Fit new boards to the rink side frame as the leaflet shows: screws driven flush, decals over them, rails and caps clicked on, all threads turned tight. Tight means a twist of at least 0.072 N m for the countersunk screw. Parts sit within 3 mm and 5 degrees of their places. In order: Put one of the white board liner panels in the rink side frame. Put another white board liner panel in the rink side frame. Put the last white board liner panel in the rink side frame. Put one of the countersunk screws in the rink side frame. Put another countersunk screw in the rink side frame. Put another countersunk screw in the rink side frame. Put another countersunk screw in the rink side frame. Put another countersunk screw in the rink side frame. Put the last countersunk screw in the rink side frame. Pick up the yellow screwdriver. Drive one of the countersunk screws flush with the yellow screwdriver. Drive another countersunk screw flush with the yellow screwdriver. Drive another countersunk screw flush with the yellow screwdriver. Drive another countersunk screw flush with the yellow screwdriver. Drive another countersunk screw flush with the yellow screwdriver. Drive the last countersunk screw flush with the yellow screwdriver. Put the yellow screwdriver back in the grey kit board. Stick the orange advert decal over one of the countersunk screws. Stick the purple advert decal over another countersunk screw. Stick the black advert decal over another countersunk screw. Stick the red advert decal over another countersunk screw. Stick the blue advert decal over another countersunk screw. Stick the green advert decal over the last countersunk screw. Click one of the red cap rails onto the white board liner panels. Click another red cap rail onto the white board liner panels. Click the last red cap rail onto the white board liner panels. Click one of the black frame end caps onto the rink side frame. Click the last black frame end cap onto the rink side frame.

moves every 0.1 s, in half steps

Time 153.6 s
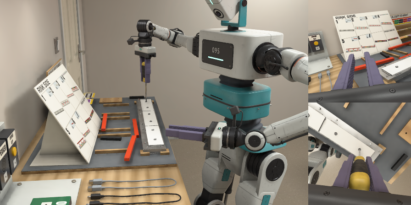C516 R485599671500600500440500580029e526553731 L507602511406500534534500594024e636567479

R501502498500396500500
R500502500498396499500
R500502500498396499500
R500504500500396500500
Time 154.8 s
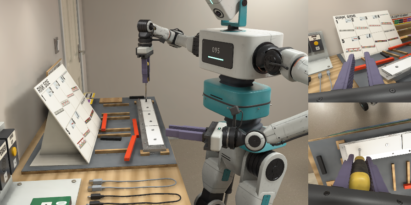C516 R486599671500600501486501401029e526553731 L507602511406500534534500594024e636567479

R499504502500396500500e500506500
R497504500500396500500
R497504500500394500500
R500502500499402502500
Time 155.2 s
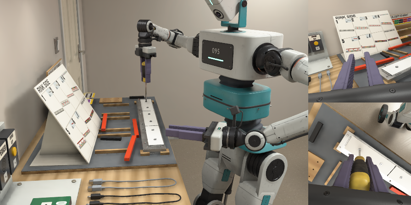C516 R486599672500600501560500420029e525554731 L507602511406500534534500594024e636567479

R500496500499440502500
R498490499500478500500
hold
hold
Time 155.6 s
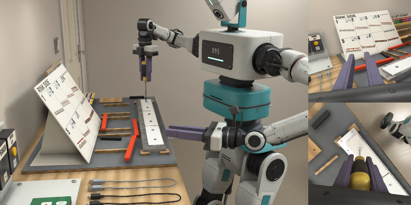C516 R486598671500600501573501432029e525554730 L507602511406500534534500594024e636567479

hold
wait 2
R500500500500512500500
R500500500500522500500
R500500500500530500500
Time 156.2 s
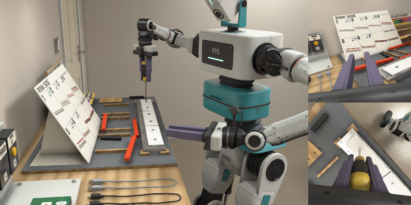C516 R486598671500600501567501426029e525554730 L507602511406500534534500594024e636567479

R500500500500534500500
R500502500499536502500
R501502498499536502500
R501500498498536499500
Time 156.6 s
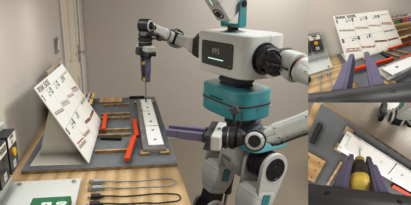C516 R486598671499600500545501411029e526554731 L507602511406500534534500594024e636567479

R500500500498536499500
R500502500500536500500
R500502500500536500500e496506499 Le499500502
R500500500500536500500
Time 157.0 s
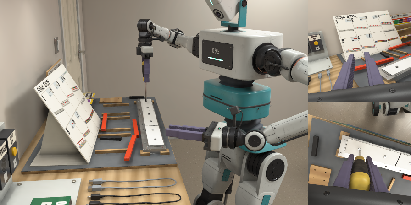C516 R486599671500600500519500402029e526554731 L507602511406500534534500594024e636567479

R498500499500536500500
R501502498500536500500
R498500499500536500500
R500502500500536500500
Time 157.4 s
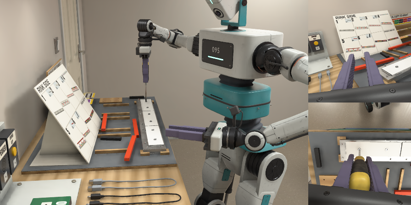C516 R486599671500600500492500400029e525554731 L507602511406500534534500594024e636567479

R500502500499536502500
R500502500499536502500
R498502499500536500500
R498502499500536500500
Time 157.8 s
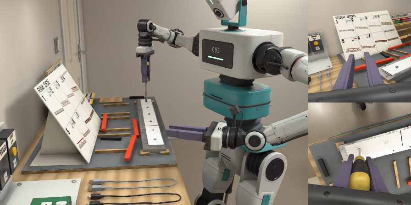C516 R486599671500600500468500405029e526554731 L507602511406500534534500594024e636567479

R498502499499534502500
R498502499499526502500
R498504499499518502500
R498510499499510502500
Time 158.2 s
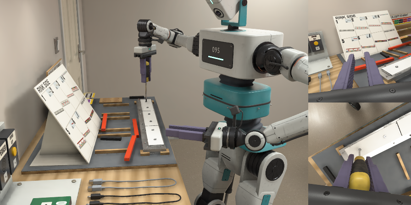C516 R486599671500600500446501416029e525553731 L507602511406500534534500594024e636567479

R498514499499510502500
R498518499499542502500
R498518499499578502500
R498518499498596499500e503504502
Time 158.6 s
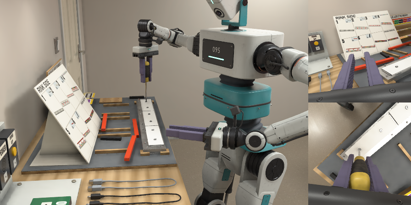C516 R486599671499600501422500437029e526553731 L507602511406500534534500594024e636567479

R497518500498600499500e503504502
R498516499498600499500e503502502
R498516499497600500500e505500504
R498516499497600500500e506502502
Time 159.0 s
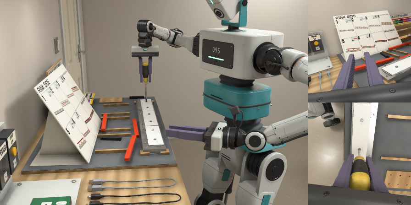C516 R485599671500600501400500508029e525553730 L507602511406500534534500594024e636567479

R498516499498600499500
R498516499498600499500
R500516500497600500500
R500516500497602500500
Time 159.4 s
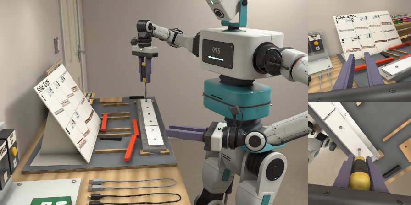C516 R485599671500600501433499574029e525553730 L507602511406500534534500594024e636567479

R499516502498602499500
R499516502498600499500
R500516500498600499500e506502505
R500516500498600499500e506504505
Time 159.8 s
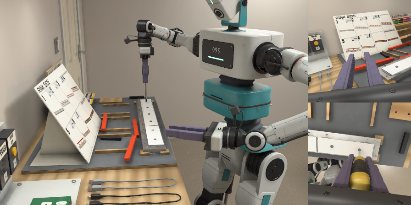C516 R485599671500600501493499600029e525553731 L507602511406500534534500594024e636567479

R500516500498600499500e508502503
R502516501497600500500e509502504
R503516500497594500500
R501516498498560499500
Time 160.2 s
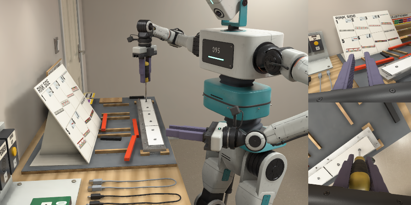C516 R485599672499600501569500572029e526553731 L507602511406500534534500594024e636567479

hold
hold
hold
R501510498497488500500
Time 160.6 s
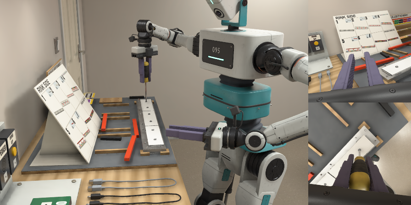C516 R485599672500600501576499565029e525553731 L507602511406500534534500594024e636567479

R501504498497472500500
R500502497497440498500
R500502497498410499500
R500502497498396499500
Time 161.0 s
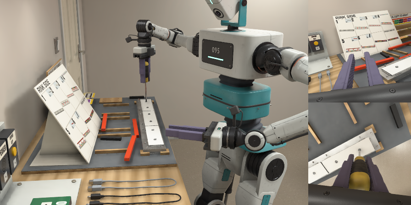C516 R485599671500600501543499590029e525553731 L507602511406500534534500594024e636567479

R501502498498394499500
R501502498498394499500
R501502498498396499500
R501504498500396500500e499506502
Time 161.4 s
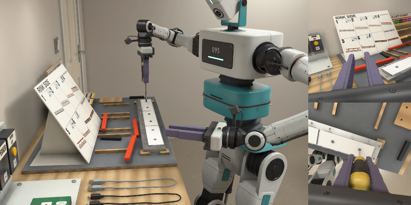C516 R485599671500600500466500594029e526552731 L507602511406500534534500594024e636567479

R501504498500396500500
R501504498500396500500
R500504500500396500500
R500504500500394500500
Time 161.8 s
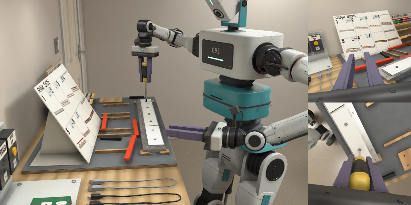C516 R485599671500600500410500543029e525553730 L507602511406500534534500594024e636567479

R500504500500394500500
R499504502500396500500e502506501 Le502500501
R499504502500396500500
R499504502499396502500
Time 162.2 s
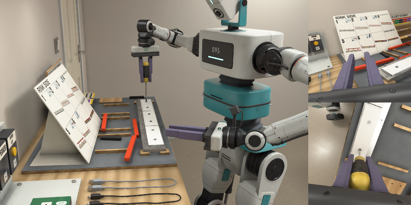C516 R486599671501600500403501475029e525554730 L507602511406500534534500594024e636567479

R499504502499396502500
R499504502499396502500
R499504502499396502500
R497504500499396502500e500504503
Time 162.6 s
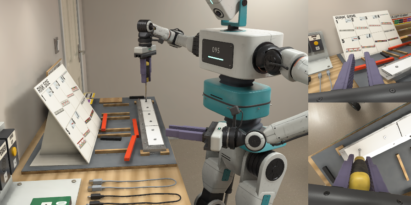C516 R486599671501600500457500410029e526553731 L507602511406500534534500594024e636567479

R497504500500396503500
R497504500499394502500
R497504500499394502500
R496504499499396502500
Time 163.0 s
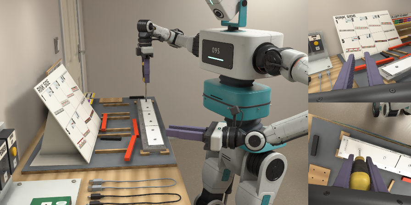C516 R486599672501600500534500406029e526554731 L507602511406500534534500594024e636567479

R497502498499404502500e500506500 Le502500501
R497496498499440502500
R498492499499478502500
R498492499
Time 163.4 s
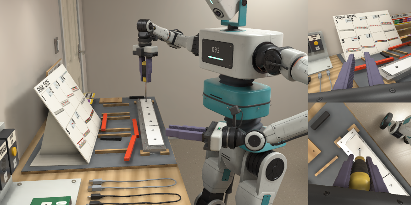C516 R486599672500600501573500432029e525554730 L507602511406500534534500594024e636567480

hold
R500498500
hold
hold
hold
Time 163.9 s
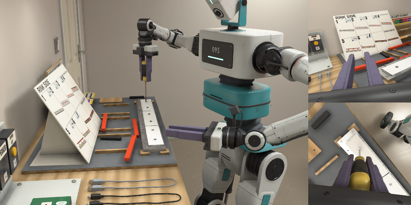C516 R486598671500600500573500431029e525554731 L507602511406500534534500594024e636567480

R500500500500510500500
R500500500500520500500
R500502500500528500500
R500502500500534500500
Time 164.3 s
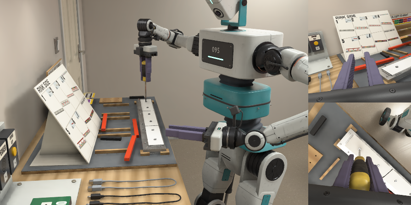C516 R486598671500600500560500420029e525554731 L507602511406500534534500594024e636567480

R500500500500536500500
R500500500500536500500
R501502498498534499500
R501502498500534500500
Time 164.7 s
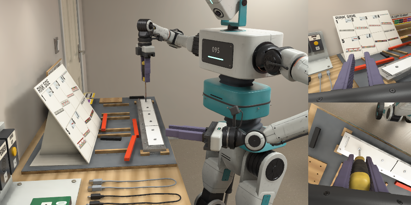C516 R486599671500600500540500408029e526554731 L507602511406500534534500594024e636567480

R500500500500536500500
R500500500500536500500
R500500500499534502500
R500500500499534502500
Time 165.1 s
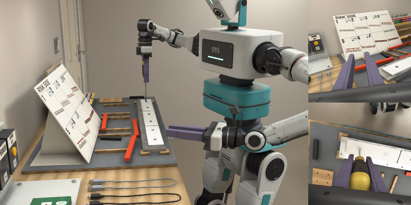C516 R486599671500600500514500401029e526554731 L507602511406500534534500594024e636567480

R500502500500534500500
R501502498500534500500
R498502499500536500500
R498502499500536500500
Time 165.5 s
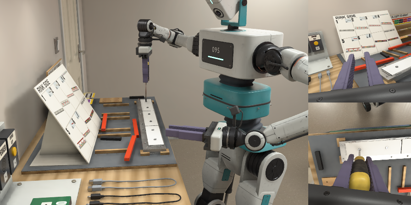C516 R486599671500600500488500401029e526553731 L507602511406500534534500594024e636567480

R498502499500534500500
R500502500499534502500e500506503
R500502500499534502500 Le498498499
R498504499499534502500
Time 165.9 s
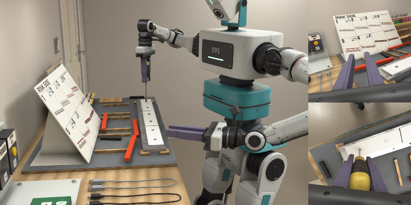C516 R486599671500600500459500409029e526554731 L507602511406500534534500594024e636567479

R498504499499534502500
R498504499499534502500
R498504499500526500500
R498504499500518500500
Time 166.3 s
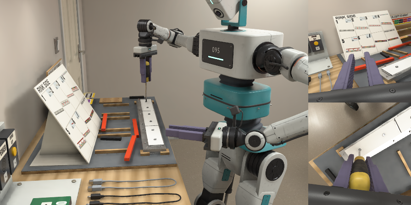C516 R486599671501600501440501420029e526553731 L507602511406500534534500594024e636567479

R498510499
R500516500499508502500
R498518499499540502500e506506505
R498518499499576502500e505506504
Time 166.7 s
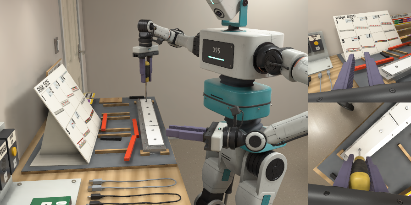C516 R486599671500600501428500430029e526553731 L507602511406500534534500594024e636567479

R496518499498594499500e505502504
R497516500498598499500e505498504
R497516500499598502500e506500502
R498516499499598502500e508502503
